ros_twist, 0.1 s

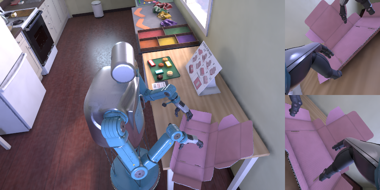R 441 -131 119, 0 0 -100, 98 20 0, 96, tips 15 -12 123, 21 101 126, 4 106 125. L 404 94 117, -2 -2 -100, -93 37 1, 64, tips 15 -11 124, 21 -89 126, 4 -90 125. Base. Camera 314 -747 1166, -14 70 -70, 99 10 -9

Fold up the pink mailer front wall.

right_twist: {linear: {x: 0.001, y: -0.004, z: -0.002}, angular: {x: 0.00, y: 0.00, z: 0.00}}
right_gripper: {position: 0.096}
right_thumb: {thumb_x: 0.000, thumb_y: 0.000, thumb_z: 0.000}
right_index: {index_x: 0.000, index_y: 0.000, index_z: 0.000}
right_middle: {middle_x: 0.000, middle_y: 0.000, middle_z: 0.000}
left_twist: {linear: {x: 0.002, y: -0.033, z: -0.101}, angular: {x: 0.09, y: 0.11, z: 0.11}}
left_gripper: {position: 0.061}
left_thumb: {thumb_x: 0.000, thumb_y: -0.046, thumb_z: 0.002}
left_index: {index_x: 0.000, index_y: -0.010, index_z: 0.002}
left_middle: {middle_x: 0.000, middle_y: -0.026, middle_z: -0.001}
cmd_vel: {linear: {x: 0.000, y: 0.000}, angular: {z: 0.00}}
